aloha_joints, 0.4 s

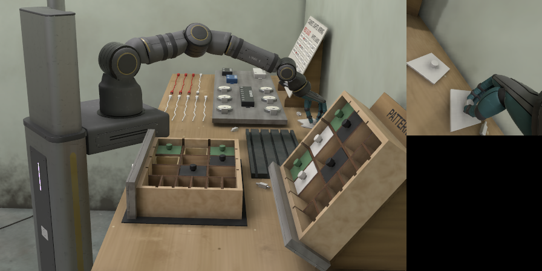R joints 5 74 -43 50 58 29 -20, 669 -259 52, 5 -4 -100, 87 -48 6, 10, tips 12 26 104, 18 49 106, 4 48 105. Torso joints 579. Base. Camera -740 -1425 593, 59 74 -32, 79 -62 1
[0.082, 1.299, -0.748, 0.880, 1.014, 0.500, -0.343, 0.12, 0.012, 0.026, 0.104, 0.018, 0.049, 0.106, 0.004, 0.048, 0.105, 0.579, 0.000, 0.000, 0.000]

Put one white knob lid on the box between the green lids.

[0.062, 1.120, -0.748, 1.002, 1.001, 0.573, -0.447, 0.00, 0.015, 0.046, 0.097, 0.017, 0.034, 0.100, 0.004, 0.043, 0.102, 0.579, 0.000, 0.000, 0.000]
